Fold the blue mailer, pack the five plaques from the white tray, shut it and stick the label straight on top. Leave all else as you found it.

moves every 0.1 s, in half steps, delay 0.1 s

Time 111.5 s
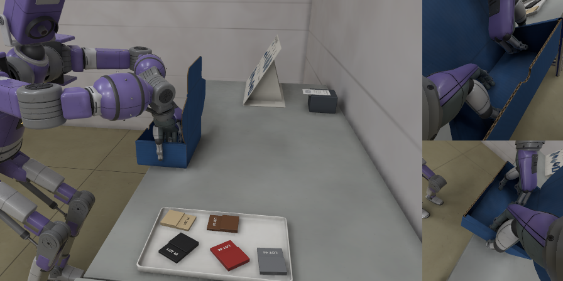C524 R464622489495595470516531594006t514532624i523553625m505553625r490540564e406565440 L469626530500600499420501560060t515491624i524416625m506417624r490459560e429575618

Rt505536482i496480490m500481489r500500497 Li500499500r500500502
R504500501500500500500 Lr500500502
R502498499506500500500r500500497
R502494494511500497500 Lr500500502
R501490490516500496500
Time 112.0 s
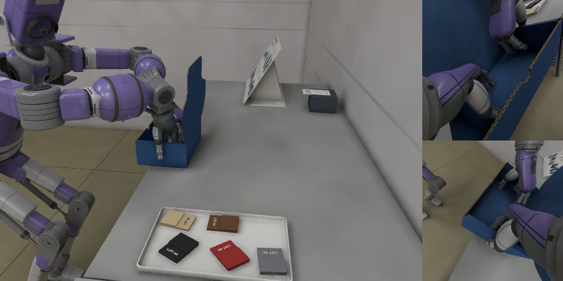C524 R464621489495596474516526595005t514533624i522552625m505552625r490541561e404567439 L469626530500600499420501560060t516491624i523416625m506417625r490459563e429575618

R502486488516500496500t505537482i497482491r500501497e481500480
R504486489511502497500 Lt499500500
Rm499484490r500500497
Rr500500497
hold
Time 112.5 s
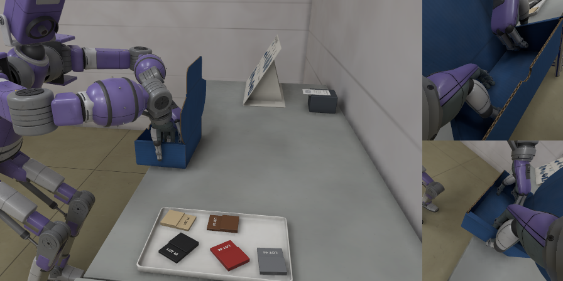C524 R464621488497598482515518597004t515532624i522551625m506551624r490544561e402567436 L469625529500600499420501560060t517490624i524414625m507416625r490459564e429575618

Rt504535483i497483492m498486491r500500498
R504486493504504499500t502529488i498487494m498489493
R501480490507506498500t501525490i498489495m498490494
R501480490509506497500t501522492i498490496m499491495
R504484489514504496500t503521493i499491496m502492496r500499499
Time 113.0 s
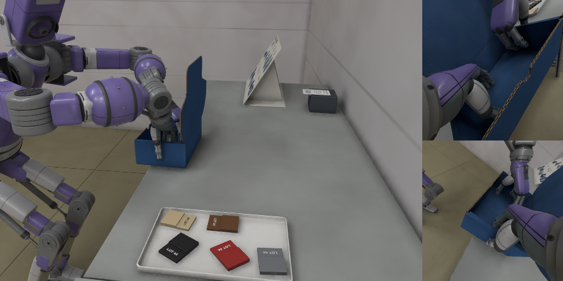C524 R464619488497599484516516597004t515532624i523552625m503551624r489546561e401567435 L469625529501600498420502560060t517489624i524413625m507415625r490459564e429575618

R505492491t502520493i498492496m502493496
R507500492507504498500t502519494i498493497m501494497
R504504493t502518494r500499499
R504504493i499494497
R504506495t502517494
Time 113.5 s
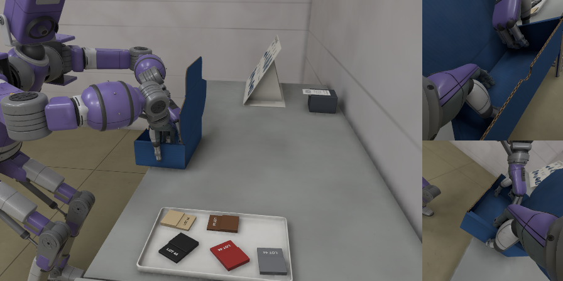C524 R464621488498599490517511598005t515531624i523551625m506551625r489547561e400569433 L469626529500600499420501560059t518488624i524414625m507415625r490459564e429575617

R504512495i498494498m500495497
R504516493
R504522493t502517495i499495499
R504526493m499496498
R502530492
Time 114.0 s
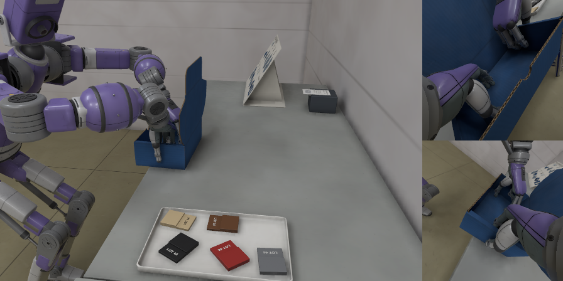C524 R464621488500599490517510598005t516531624i523550625m506550623r489547561e400570434 L469626529500600499420501560059t518488624i524414625m507414625r490459564e429575617

R502530492i499496498m499497499r500499499
hold
hold
R502514492t501514496i499497499m500498499
R500510492499502504500t500505499i500499500m500499500
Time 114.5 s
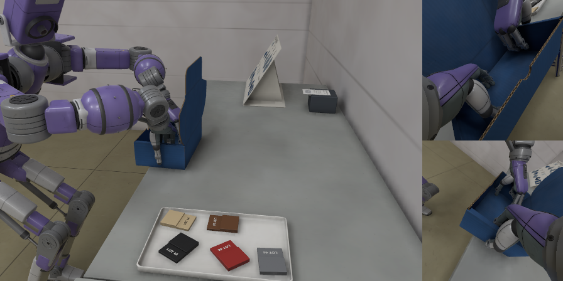C524 R464623488499599489517511598005t516530624i523550625m505550624r489547561e400571434 L469626529500600499420501560059t518488624i524414625m507414625r490459564e429575617

R500508492t500499500i500501500m500501500r500500501
R500504492499504502500r500500501
R500500492499504502500t500499500r500500501
R500498492498502501500r500500499
R500494492498502501500t500497500i500502499m500502499
